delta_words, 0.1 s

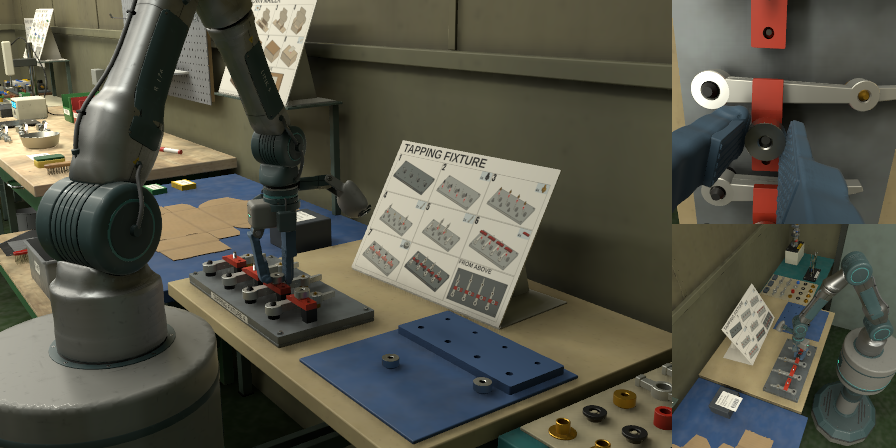R -110 495 1359, -1 100 1, 95 0 31, 26. Base. Camera 560, -1 28 96, 100 3 0

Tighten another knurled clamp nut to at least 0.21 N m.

R near 7 tipnear 1 cw 29 close 26 B500500500
